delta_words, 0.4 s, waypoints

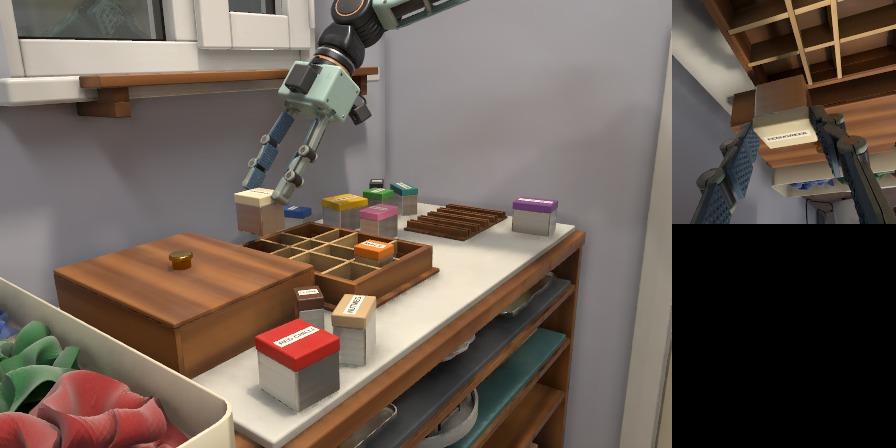R -99 154 771, -48 80 -36, 71 11 -69, 53. Camera 1080, -1 27 96, 100 3 0

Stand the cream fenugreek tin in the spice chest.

R left 1 down 16 away 1 tipaway 0 close 11
